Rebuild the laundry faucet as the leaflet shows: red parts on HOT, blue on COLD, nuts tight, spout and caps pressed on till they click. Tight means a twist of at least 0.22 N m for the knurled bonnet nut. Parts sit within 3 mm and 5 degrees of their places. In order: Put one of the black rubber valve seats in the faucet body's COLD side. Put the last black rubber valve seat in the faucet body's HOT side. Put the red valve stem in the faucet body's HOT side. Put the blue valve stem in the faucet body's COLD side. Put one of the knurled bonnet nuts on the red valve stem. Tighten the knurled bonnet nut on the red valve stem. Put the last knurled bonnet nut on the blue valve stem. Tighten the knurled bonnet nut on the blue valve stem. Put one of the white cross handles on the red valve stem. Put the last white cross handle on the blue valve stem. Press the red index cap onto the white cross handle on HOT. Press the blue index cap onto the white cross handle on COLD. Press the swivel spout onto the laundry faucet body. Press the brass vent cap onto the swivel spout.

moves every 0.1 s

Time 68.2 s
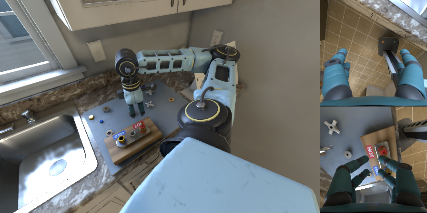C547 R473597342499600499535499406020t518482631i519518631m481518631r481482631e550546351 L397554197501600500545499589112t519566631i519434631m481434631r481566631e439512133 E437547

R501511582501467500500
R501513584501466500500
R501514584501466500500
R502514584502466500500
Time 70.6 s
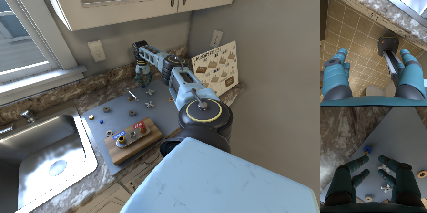C547 R473619420500600499599500486020t518482631i519518631m481518631r481482631e513558356 L397554197501600500545499589112t519566631i519434631m481434631r481566631e440512132 E437547

hold
hold
R500493499500496500500
R498488500500490500500
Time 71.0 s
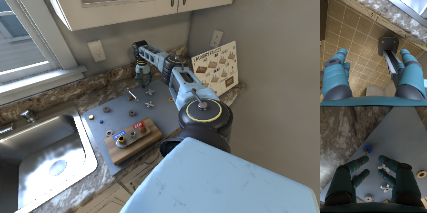C547 R473618420500600499599500488020t518482631i519518631m481518631r481482631e513557356 L397554197501600500545499589112t519566631i519434631m481434631r481566631e440512132 E437547

R496488502500477500500
R494493504500467500500
R494502504500469500500
R496508503501478500500
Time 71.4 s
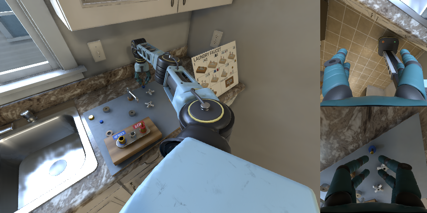C547 R472617421500600499598500518020t518482631i519518631m481518631r481482631e507556355 L397554197501600500545500589112t519566631i519434631m481434631r481566631e440512132 E437547

R498508501501488500500
hold
hold
hold
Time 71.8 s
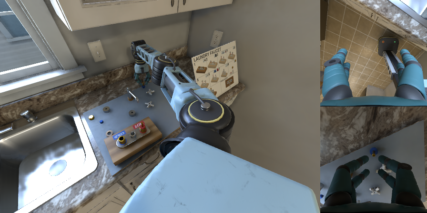C547 R471619422500600499597500525020t518482631i519518631m481518631r481482631e504556354 L397554197501600500545499589112t519566631i519434631m481434631r481566631e440512132 E437547

hold
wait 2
R501507499
R501513498e473501491
R501513498e472501490
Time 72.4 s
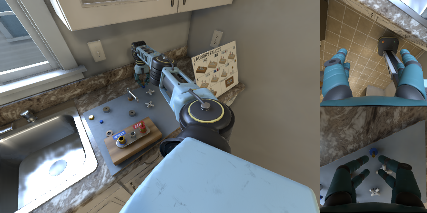C547 R471621422500600499597500525020t518482631i519518631m481518631r481482631e501556353 L397554197501600500545499589112t519566631i519434631m481434631r481566631e439512132 E437547

hold
hold
hold
hold
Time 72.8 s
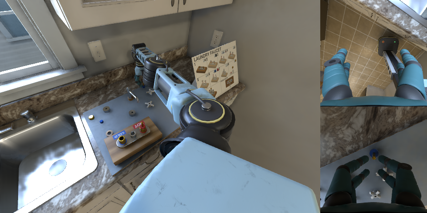C547 R471623422500600499597500525020t518482631i519518631m481518631r481482631e496556351 L397554197501600500545499589112t519566631i519434631m481434631r481566631e440512132 E437547

hold
hold
hold
R501503501502500501500e526507507
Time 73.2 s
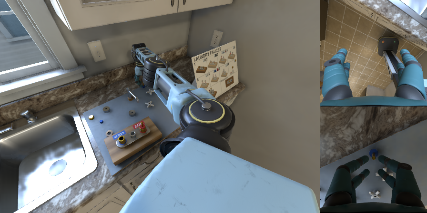C547 R471623422500600500597500525020t518482631i519518631m481518631r481482631e496556351 L397554197501600500545499589112t519566631i519434631m481434631r481566631e440512132 E437547

R502504499505500501500e551512514
R503506498506500501500e556513512
R504505496506500502500
R503505496505500502500
